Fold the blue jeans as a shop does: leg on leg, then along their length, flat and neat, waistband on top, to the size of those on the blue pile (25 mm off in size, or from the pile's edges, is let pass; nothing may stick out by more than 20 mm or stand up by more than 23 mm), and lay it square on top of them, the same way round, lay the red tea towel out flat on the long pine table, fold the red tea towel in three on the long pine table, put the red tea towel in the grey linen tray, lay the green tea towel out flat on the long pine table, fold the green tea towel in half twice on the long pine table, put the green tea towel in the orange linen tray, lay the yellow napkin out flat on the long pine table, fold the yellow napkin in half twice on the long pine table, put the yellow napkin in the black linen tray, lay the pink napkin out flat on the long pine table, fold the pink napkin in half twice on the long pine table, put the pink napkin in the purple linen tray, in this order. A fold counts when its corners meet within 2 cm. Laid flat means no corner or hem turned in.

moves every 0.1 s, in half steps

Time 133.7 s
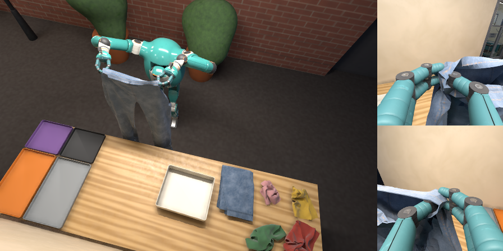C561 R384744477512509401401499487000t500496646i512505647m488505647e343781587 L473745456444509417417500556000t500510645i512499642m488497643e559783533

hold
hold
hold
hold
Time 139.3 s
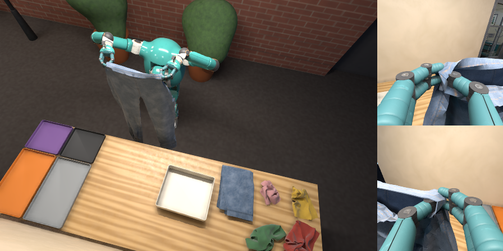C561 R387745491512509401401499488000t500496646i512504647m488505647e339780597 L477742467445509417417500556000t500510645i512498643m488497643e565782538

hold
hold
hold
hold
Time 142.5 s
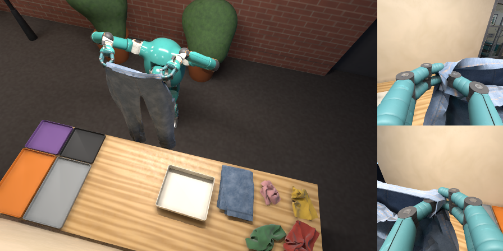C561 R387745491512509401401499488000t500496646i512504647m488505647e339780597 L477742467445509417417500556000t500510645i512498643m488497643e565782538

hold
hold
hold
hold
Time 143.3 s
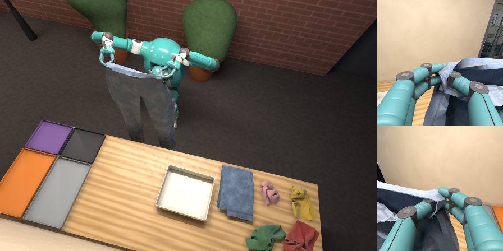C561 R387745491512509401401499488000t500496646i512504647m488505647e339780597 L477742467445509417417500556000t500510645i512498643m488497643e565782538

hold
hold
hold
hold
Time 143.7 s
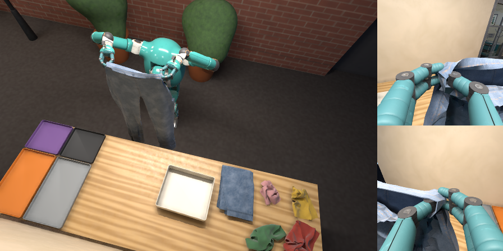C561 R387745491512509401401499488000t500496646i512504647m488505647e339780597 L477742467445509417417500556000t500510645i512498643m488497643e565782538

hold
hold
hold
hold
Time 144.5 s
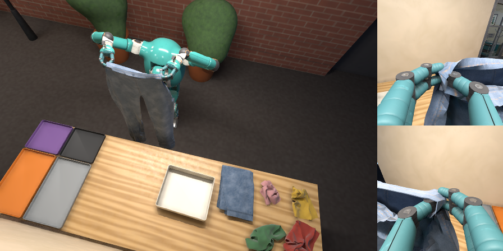C561 R387745491512509401401499488000t500496646i512504647m488505647e339780597 L477742467445509417417500556000t500510645i512498643m488497643e565782538

hold
hold
hold
hold
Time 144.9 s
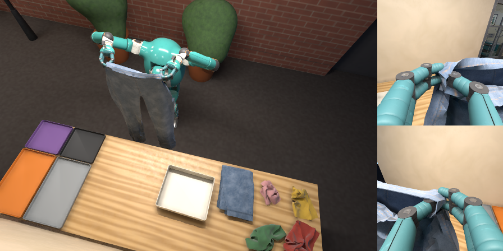C561 R387745491512509401401499488000t500496646i512504647m488505647e339780597 L477742467445509417417500556000t500510645i512498643m488497643e565782538

hold
hold
hold
hold
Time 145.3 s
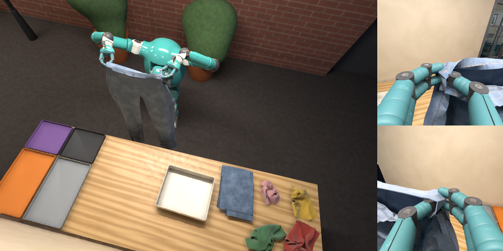C561 R387745491512509401401499488000t500496646i512504647m488505647e339780597 L477742467445509417417500556000t500510645i512498643m488497643e565782538

hold
hold
hold
hold
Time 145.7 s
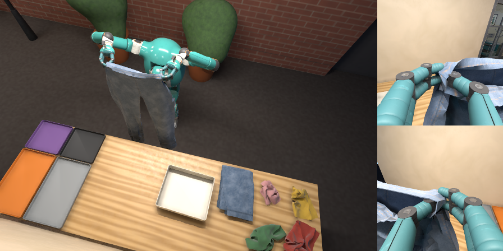C561 R387745491512509401401499488000t500496646i512504647m488505647e339780597 L477742467445509417417500556000t500510645i512498643m488497643e565782538

hold
hold
hold
hold
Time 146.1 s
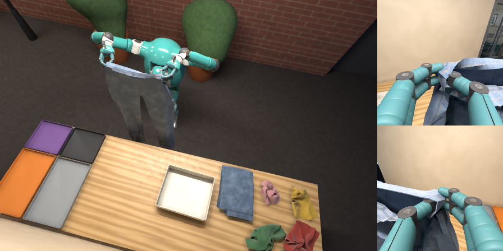C561 R387745491512509401401499488000t500496646i512504647m488505647e339780597 L477742467445509417417500556000t500510645i512498643m488497643e565782538

hold
hold
hold
hold
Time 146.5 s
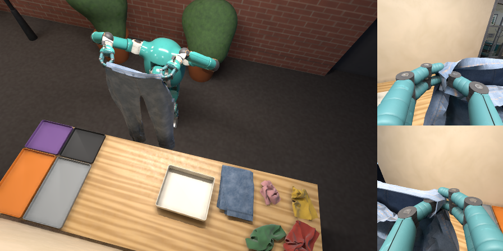C561 R387745491512509401401499488000t500496646i512504647m488505647e339780597 L477742467445509417417500556000t500510645i512498643m488497643e565782538

hold
hold
R496486501496502499500 L503488503497498503500
R497468503493504498500 L504476507493496504500
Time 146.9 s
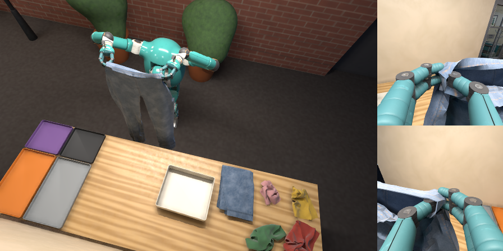C561 R387743491511507401401499489000t500496646i512504647m488505647e339780597 L477741468445507417416500555000t500510645i512498643m488497643e565781538

R498446507489506499500 L503458514489494507500
R501430512485508499500 L505442519487492507500
R504414517479510499500 L505424530484490510500
R508400523477510498500e523470494 L507412537480488511500
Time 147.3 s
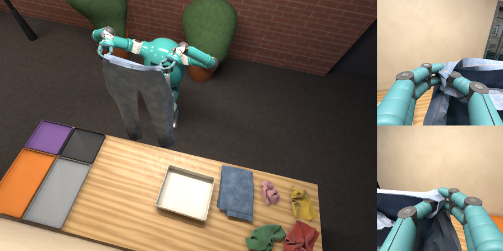C561 R388727493506496400400499494000t500496646i512504647m488505647e343776594 L478727472450496414413500550000t500510645i512498643m488497643e562778538

R507398529477512498500 L509404543478486512500
R508400533475512498500 L509402545478486512500
R507414529477512499500 L510414541480488511500
R508410533475512500500 L511412543478488512500
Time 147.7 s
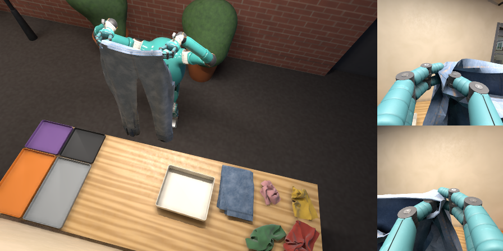C561 R390706500497479402400499503000t500496646i512504647m488505647e348769593 L479707481459479411409501542000t500510645i512498643m488497643e558771540

R511408543477510499500 L512410549478490512500
R510410549479508499500 L509410553480492509500
R511410553480508501500 L512408557482492509500m500513494
R513412550480508501500e529468509 L514410556482494509500e483480508
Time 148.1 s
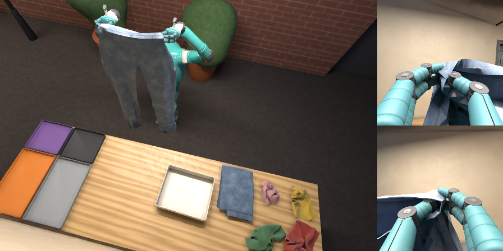C561 R392687510492465407400500509000t500496646i512504647m488505647e354763592 L482687493466464413407500536000t500510645i512498643m488497643e552765543

R511414553480506501500 L519418559481494507500
R511420559480506503500 L521424561483492506500
R509430562482506502500 L517426562483494506500e490466533
R505444554485506499500 L514438550487494507500
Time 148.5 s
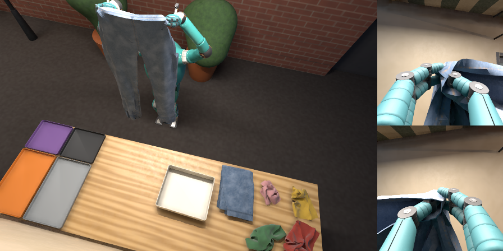C561 R395671521489454412401500513000t500496646i512504647m488505647e360757595 L485672505471453417405501533000t500510645i512498643m488497643e548758547

R503460538490504500500 L511456536491496504500
R502468526492502500500 L508472525493498504500
R501484512494502500500 L507488511
R499494504
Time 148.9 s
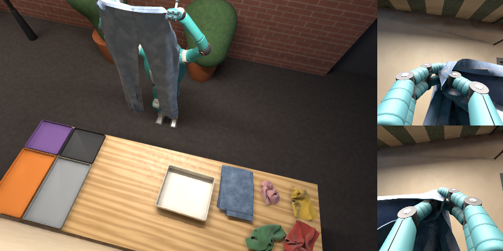C561 R396666526488450415401500514000t500496646i512504647m488505647e362755596 L486667510473450418405500531000t500510645i512498643m488497643e546755550

L504498499
hold
hold
hold
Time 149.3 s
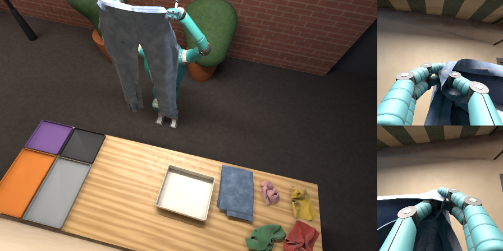C561 R396665526488449415401501514000t500496646i512504647m488505647e362755596 L486666510473449418405500531000t500510645i512498643m488497643e546755550

hold
hold
B501500500
B507500500
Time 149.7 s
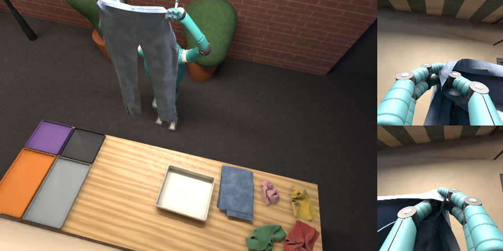C561 R396665526488449415401501514000t500496646i512504647m488505647e362755595 L486666510473449418405500531000t500510645i512498643m488497643e546755550

B516500500
B526500500
B536501500
B545501500
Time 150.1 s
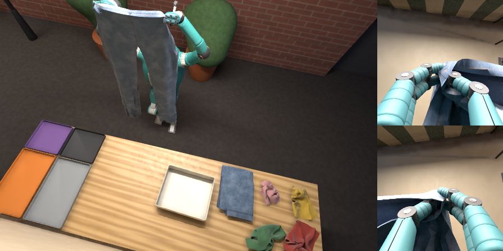C561 R393665514488449415401501514000t500496646i512504647m488505647e360755585 L483666498473449418405500531000t500510645i512498643m488497643e544755540

B552501500
B558500500
B562500500
B566501500
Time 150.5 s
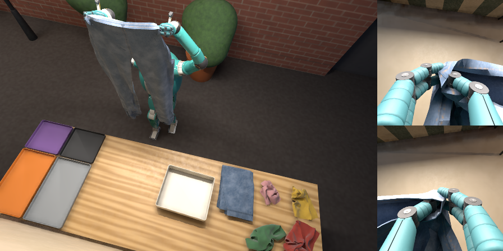C561 R387665489488449415401501514000t500496646i512504647m488505647e354755561 L477666473473449418405500531000t500510645i512498643m488497643e538755516

B568501500
B568501500
B566501500
B564501500
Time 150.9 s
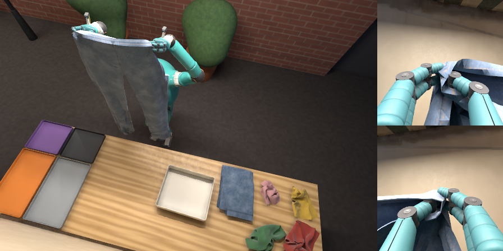C561 R380666459488449415401501514000t500496646i512504647m488505647e348755533 L470667443473449418405500531000t500510645i512498643m488497643e532755487

B560500500
B554500501
B547501501
B539501500
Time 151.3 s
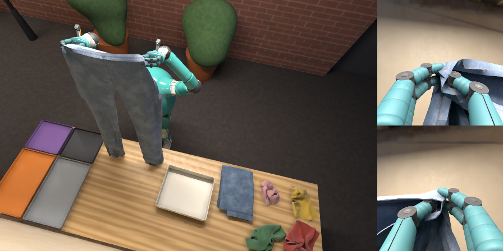C561 R375666437488450415401501514000t500496646i512504647m488505647e342755509 L465667420473450418405500531000t500510645i512498643m488497643e527755464

B529500499
B520500500
B510500500
hold
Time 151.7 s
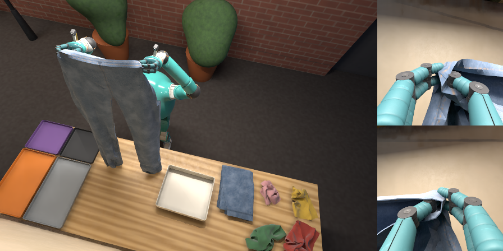C561 R373666430488449415401501514000t500496646i512504647m488505647e340755500 L463667413473449418405500531000t500510645i512498643m488497643e524755454

hold
hold
hold
hold
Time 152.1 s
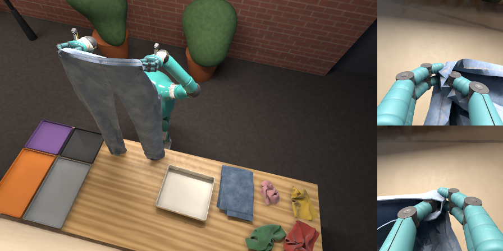C561 R374665431488449415401501514000t500496646i512504647m488505647e340755500 L464666415473449418405500531000t500510645i512498643m488497643e524755455

R500500498 L500498498
hold
hold
hold
